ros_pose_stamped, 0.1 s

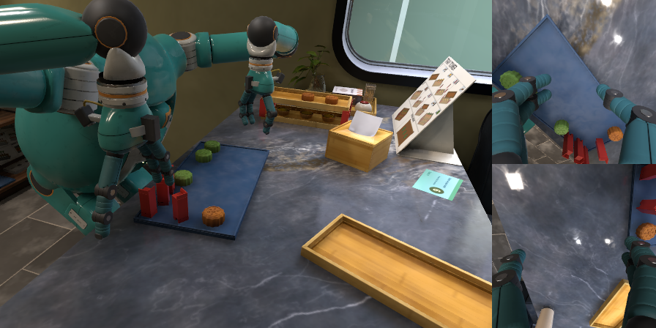R 382 -419 187, 0 0 -100, 0 100 0, 126, tips 0 -75 146, 12 74 147, -12 74 147. L 415 73 141, 0 1 -100, 82 -57 0, 60, tips 0 39 145, 12 -38 147, -12 -38 146. Base. Camera 668 -775 472, -28 84 -46, 94 33 4
right_pose: {position: {x: 0.3822, y: -0.4189, z: 0.1872}, orientation: {x: 0.000, y: 1.000, z: -0.001, w: 0.000}}
right_gripper: {position: 0.1261}
right_thumb: {thumb_x: 0.0000, thumb_y: -0.0749, thumb_z: 0.1456}
right_index: {index_x: 0.0115, index_y: 0.0736, index_z: 0.1467}
right_middle: {middle_x: -0.0115, middle_y: 0.0736, middle_z: 0.1467}
left_pose: {position: {x: 0.4150, y: 0.0735, z: 0.1414}, orientation: {x: -0.885, y: -0.465, z: -0.001, w: 0.003}}
left_gripper: {position: 0.0598}
left_thumb: {thumb_x: 0.0000, thumb_y: 0.0389, thumb_z: 0.1455}
left_index: {index_x: 0.0115, index_y: -0.0377, index_z: 0.1466}
left_middle: {middle_x: -0.0115, middle_y: -0.0383, middle_z: 0.1464}
base: {forward: 0.0000, left: 0.0000, turn_left: 0.000}

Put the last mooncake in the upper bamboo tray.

right_pose: {position: {x: 0.3822, y: -0.4191, z: 0.1871}, orientation: {x: 0.000, y: 1.000, z: 0.000, w: 0.000}}
left_pose: {position: {x: 0.4141, y: 0.0267, z: 0.1384}, orientation: {x: -0.905, y: -0.426, z: 0.001, w: -0.003}}
left_gripper: {position: 0.0602}
left_thumb: {thumb_x: 0.0000, thumb_y: 0.0388, thumb_z: 0.1455}
left_index: {index_x: 0.0115, index_y: -0.0377, index_z: 0.1465}
left_middle: {middle_x: -0.0115, middle_y: -0.0381, middle_z: 0.1465}
base: {forward: 0.0000, left: 0.0002, turn_left: 0.000}
